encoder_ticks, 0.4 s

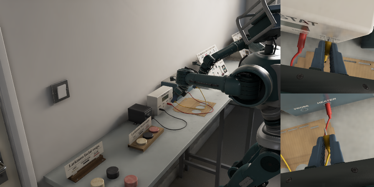R joints 108 54 -120 114 -111 59 -114, 502 -239 949, 43 1 -90, 2 -100 0, 11. L joints 89 -1 -108 72 62 -67 86, 569 -62 896, 52 2 -86, 2 -100 0, 11. Torso joints 404. Base. Camera -221 1359 1604, 55 -74 -37, -81 -58 -4
3275,2661,680,3346,782,2717,756,11,3055,2031,814,2865,2750,1289,3026,11,404,0,0,2048

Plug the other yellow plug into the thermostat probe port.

3274,2660,680,3344,783,2716,754,0,3053,2027,814,2848,2745,1296,3018,0,404,0,0,2048
